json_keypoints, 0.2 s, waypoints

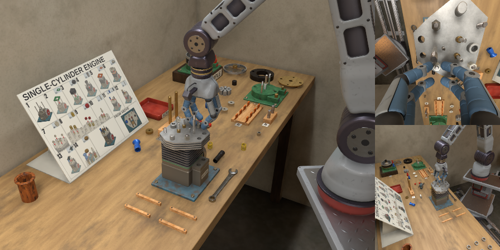R 659 -217 188, -3 -5 -100, 85 -53 1, 14, tips 19 -16 146, 18 15 146, -18 14 146, -18 -15 146. Base. Camera 755 753 761, -5 -85 -52, -100 6 0
{"arm": {"points": [661.8, -210.8, 307.9, 644.1, -208.2, 188.0, 673.1, -226.4, 188.2], "thumb": [18.6, -15.6, 146.5], "index": [18.4, 14.7, 146.5], "middle": [-18.4, 13.6, 146.4], "ring": [-18.4, -14.6, 146.2]}, "base": [0.0, 0.0, 0.000]}

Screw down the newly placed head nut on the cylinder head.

{"arm": {"points": [656.1, -211.7, 307.0, 644.3, -201.5, 187.0, 664.3, -225.8, 187.1], "thumb": [18.6, -13.1, 145.5], "index": [18.4, 10.8, 145.0], "middle": [-18.4, 9.7, 144.9], "ring": [-18.4, -11.0, 144.7]}}
